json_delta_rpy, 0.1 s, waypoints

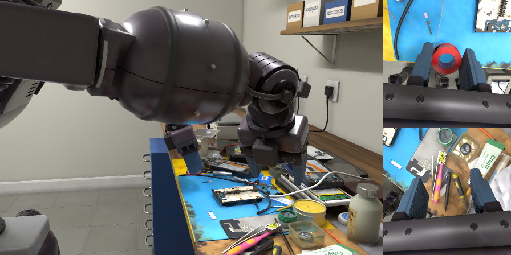R 749 -418 153, 32 39 -86, 77 -64 0, 60. L 653 -129 69, 34 -2 -94, -6 -100 0, 39. Camera 529 -917 346, 14 96 -23, 99 -15 0

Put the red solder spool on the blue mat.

{"right": {"position": {"x": 0.2, "y": 0.0, "z": -0.8}, "rotation": {"roll": -0.2, "pitch": -0.2, "yaw": 0.6}}, "left": {"position": {"x": 0.7, "y": -5.6, "z": -14.3}, "rotation": {"roll": 0.0, "pitch": 0.0, "yaw": 0.1}, "grip": 0.36}}
